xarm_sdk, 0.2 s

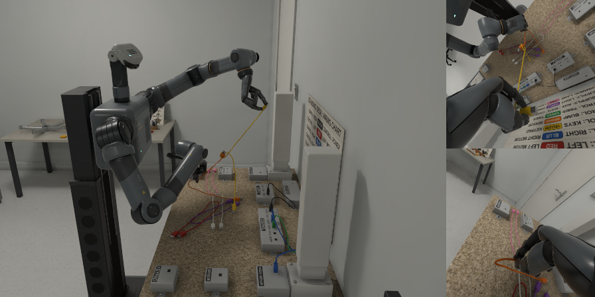R 330 128 110, 5 3 -100, 37 93 4, 0, tips 16 41 123, 24 49 125, 6 45 64, -14 43 56. L 621 66 479, 81 -20 -55, 59 35 73, 3, tips 18 -32 123, 25 -59 125, 6 -45 63, -14 -43 57. Base. Camera 497 -1399 808, -3 94 -34, 100 3 0
right.set_servo_cartesian([329.9, 127.8, 109.5, 177.5, 2.3, 158.3])
right.set_gripper_position(0)
right.move_thumb(15.7, 41.3, 122.8)
right.move_index(23.7, 49.5, 124.6)
right.move_middle(5.6, 44.6, 63.7)
right.move_ring(-13.6, 43.1, 56.3)
left.set_servo_cartesian([620.6, 65.7, 478.9, 127.2, 23.3, 93.1])
left.set_gripper_position(28)
left.move_thumb(18.0, -32.4, 123.3)
left.move_index(24.6, -59.2, 125.3)
left.move_middle(5.6, -44.9, 63.2)
left.move_ring(-13.5, -42.7, 56.8)
base.move(0.0, 0.0, 0.0)

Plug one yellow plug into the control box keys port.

right.set_servo_cartesian([329.1, 128.3, 109.4, 177.6, 2.3, 158.4])
right.move_thumb(18.8, 55.8, 117.2)
right.move_index(21.9, 33.7, 117.3)
right.move_middle(5.6, 44.7, 63.7)
right.move_ring(-13.4, 43.2, 56.3)
left.set_servo_cartesian([620.2, 63.9, 484.8, 127.0, 23.5, 93.3])
left.set_gripper_position(0)
left.move_thumb(22.0, -47.4, 118.3)
left.move_index(23.6, -42.2, 118.3)
left.move_middle(5.6, -45.0, 63.3)
left.move_ring(-13.4, -42.3, 56.7)
